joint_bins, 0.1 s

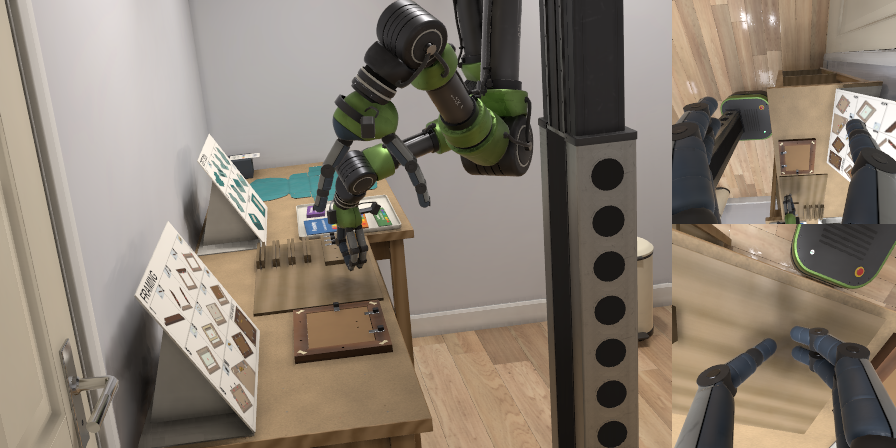R joints -14 -15 91 -40 -73 -89, 365 -219 857, -1 2 -100, -40 91 2, 14, tips 0 -16 146, 12 15 147, -12 15 147. L joints 54 6 129 37 -108 137, 358 497 1192, 2 2 -100, 99 -14 2, 126, tips 0 75 145, 12 -74 147, -12 -74 147. Torso joints 828. Base. Camera 447 1669 1502, -3 -96 -28, -99 6 -11

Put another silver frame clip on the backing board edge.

143 128 128 130 139 115 28 128 128 128 128 128 128 128 128 128 128 128 128 128 128 128 255 128 128 128 128 128 128 128 128 128 128 128 128 128
